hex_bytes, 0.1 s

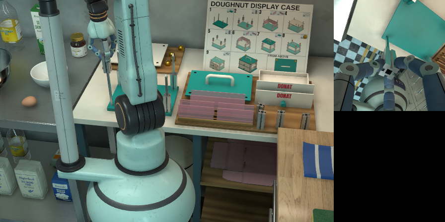R -245 855 1421, 4 100 0, 98 -4 -19, 19, tips 0 -15 145, 16 9 145, -17 9 145. Base. Camera 1088, -2 61 79, 100 3 0

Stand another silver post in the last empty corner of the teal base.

7FA800816800800800F91800800800800800800800800800800800800
